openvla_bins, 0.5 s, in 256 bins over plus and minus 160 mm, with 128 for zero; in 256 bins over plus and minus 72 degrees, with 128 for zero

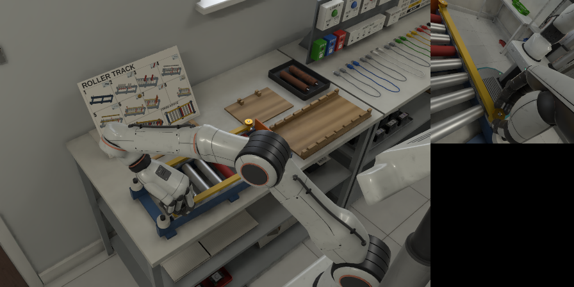R -123 189 1229, 0 71 70, 94 23 -24, 18, tips 21 47 176, 33 87 177, 8 85 177, -14 59 82, -30 58 74. Base. Camera 1106, 0 -72 -70

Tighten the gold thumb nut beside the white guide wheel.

128 128 128 128 150 149 6 128 128 128 128 128 128 128 128 128 127 129 127 128 129 127 128 128 128
